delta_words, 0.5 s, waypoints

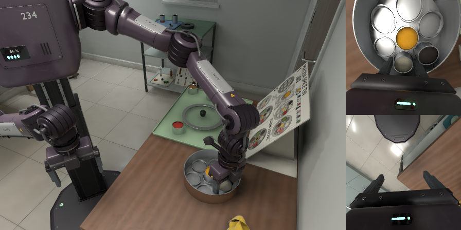R -284 557 429, 0 100 0, 91 0 42, 110. L 160 654 455, 0 100 0, 83 0 55, 56. Base. Camera 689, -1 61 79, 100 1 0

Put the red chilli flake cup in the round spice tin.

R right 0 L left 11 up 59 away 22 tipaway 0 open 10 B500500500
